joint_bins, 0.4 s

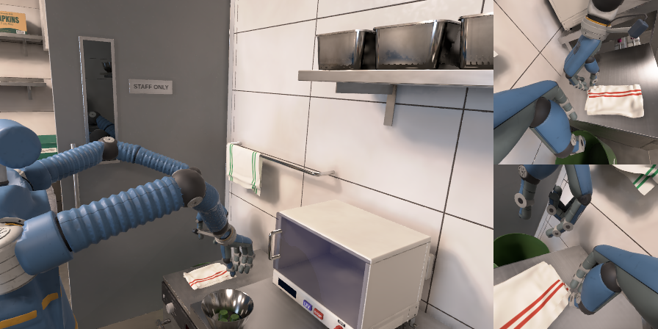R joints 108 3 38 75 75 22 -112, 836 23 38, 7 -4 -100, 90 44 5, 14, tips 26 55 198, 37 95 200, 7 95 200, -22 96 194. L joints 105 33 58 73 -59 -45 -22, 804 224 115, -10 12 -99, -63 76 16, 29, tips 26 -37 198, 27 -113 200, 11 -70 119, -18 -64 106. Torso joints 179. Camera 90 -1157 859, 54 81 -23, 84 -54 4

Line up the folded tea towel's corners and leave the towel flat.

126 128 128 128 124 128 131 23 128 128 128 128 128 128 128 128 128 128 128 128 128 128 128 128 128 128 128 48 128 128 128 128 128 128 128 128 128 128 128 128 128
